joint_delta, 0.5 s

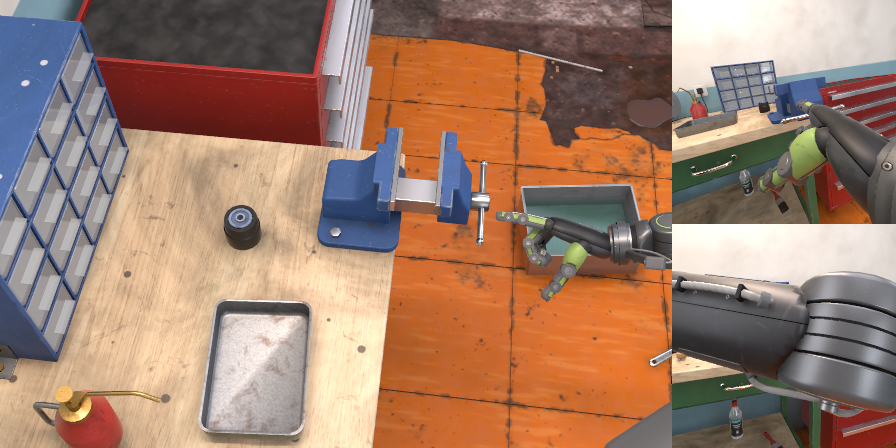R joints 134 94 18 92 5 -47 -62, 462 -258 936, 10 86 -50, 95 7 31, 71, tips 16 -2 113, 28 132 87, 5 40 86, -12 37 83, -23 36 77. Torso joints 780. Camera 95 349 2057, 45 -32 -83, -61 -80 -3

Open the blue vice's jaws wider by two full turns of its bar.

R426362481505730518353501t500500500i500500500r500500499l501500501
